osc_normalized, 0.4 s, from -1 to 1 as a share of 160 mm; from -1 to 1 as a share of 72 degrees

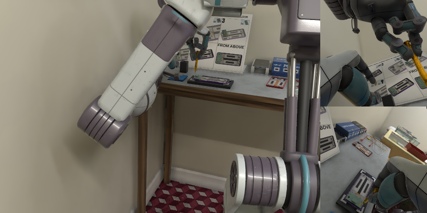R 586 261 942, 3 -4 -100, -12 -99 3, 0, tips 22 50 153, 25 67 154, 9 56 79. L 674 355 902, 88 -31 -36, -41 -10 -91, 12, tips 22 -35 154, 23 -82 155, 9 -54 92. Base. Camera -817 214 1254, 92 13 -37, 15 -99 3

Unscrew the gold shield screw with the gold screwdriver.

[-0.015, -0.004, -0.006, -0.025, -0.015, 0.028, 1.00, 0.000, 0.000, 0.000, -0.001, -0.007, 0.000, 0.000, 0.000, 0.000, 0.000, 0.000, 0.000, 0.000, 0.000, 0.000, 0.78, 0.000, 0.000, 0.000, 0.000, 0.000, 0.000, 0.000, 0.000, 0.000, 0.000, 0.000, 0.000]
